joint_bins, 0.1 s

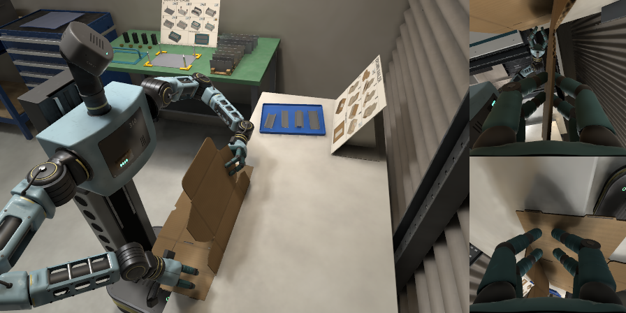R joints 86 83 -111 131 -109 42 50, 406 -211 829, 34 39 -86, -93 2 -36, 13, tips 19 -16 131, 19 13 130, -19 16 131, -19 -16 131. L joints -3 70 -23 114 -19 54 -32, 380 141 942, 11 -99 0, 96 11 26, 0, tips 18 7 131, 19 -5 130, -19 -8 131, -19 4 129. Torso joints 643. Base. Camera 742 -529 1687, -33 66 -67, 92 40 -6

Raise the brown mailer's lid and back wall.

128 128 128 128 128 128 128 71 128 128 128 128 128 128 128 128 128 128 128 128 147 122 116 115 125 132 161 1 128 128 128 128 128 128 128 128 128 128 128 128 128 128 128 128
